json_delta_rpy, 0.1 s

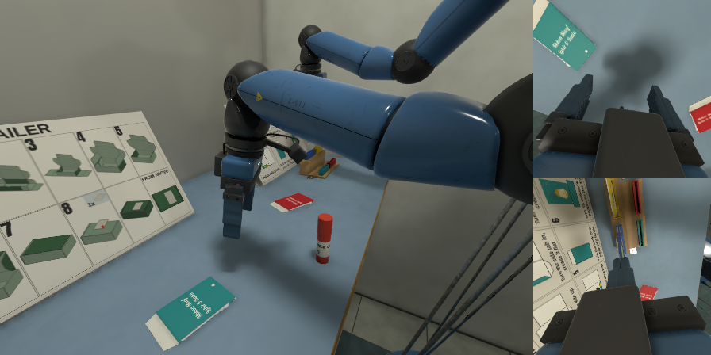R 625 -288 237, 4 -16 -99, -97 -23 0, 0. L 436 220 98, 12 6 -99, 57 -82 2, 85. Base. Camera 126 468 321, 65 -68 -35, -73 -69 -2

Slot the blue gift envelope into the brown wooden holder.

{"left": {"position": {"x": -3.2, "y": 14.9, "z": -4.9}, "rotation": {"roll": -0.8, "pitch": 0.7, "yaw": 6.7}}}
